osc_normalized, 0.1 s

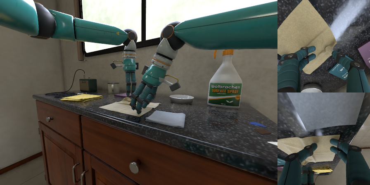R 482 245 842, -1 44 -90, -100 -1 1, 33, tips 0 -26 145, 12 24 147, -12 25 146. L 571 365 877, 5 5 -100, 69 73 7, 42, tips 0 30 146, 12 -29 147, -12 -29 147. Head 33 8. Camera 169 50 941, 83 54 -14, 55 -84 0

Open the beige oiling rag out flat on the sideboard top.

[0.000, 0.000, 0.000, 0.000, 0.000, 0.000, 0.44, 0.000, 0.000, 0.000, 0.000, 0.000, 0.000, 0.000, 0.000, 0.000, 0.000, 0.000, 0.000, 0.000, 0.000, 0.000, 0.35, 0.000, 0.000, 0.000, 0.000, 0.007, 0.000, 0.000, 0.007, 0.000, 0.000, 0.000]
